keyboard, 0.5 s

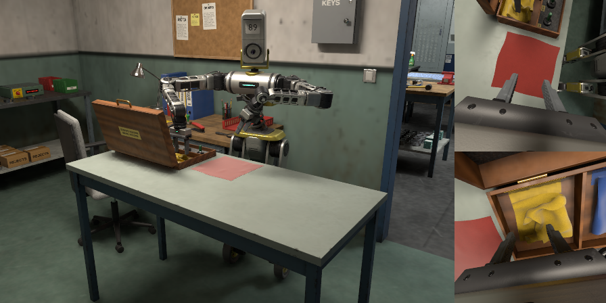R -241 612 1945, 1 100 -1, -79 1 62, 62. L 62 474 1821, -42 85 32, 61 0 79, 49. Base. Camera 680, 0 30 95, 100 1 0

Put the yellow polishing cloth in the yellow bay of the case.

R> d1 f4 s4 k1 j1 x12
